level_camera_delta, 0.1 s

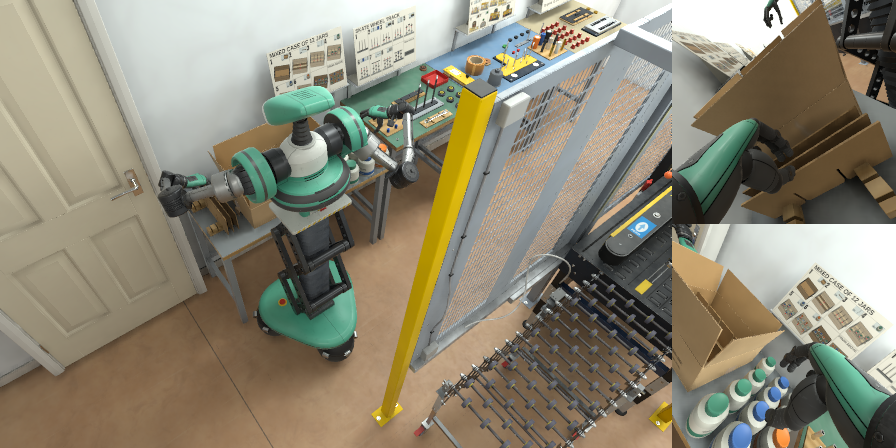R 165 1423 1747, -31 94 16, -82 -35 46, 65, tips 15 7 124, 24 87 125, 6 87 125, -10 40 66, -21 39 60. L -578 1603 1478, 19 97 13, -78 23 -58, 12, tips 15 -34 124, 23 -60 126, 6 -61 125, -10 -40 66, -21 -39 60. Base. Camera 1765, 1 78 63, 100 -1 0

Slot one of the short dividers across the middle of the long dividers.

R500500500500500500501t500500500i500500500m500500500r500500500l500500500 L500504500500500500500t500500500i500500500m500500500r500500500l500500500 B500500500
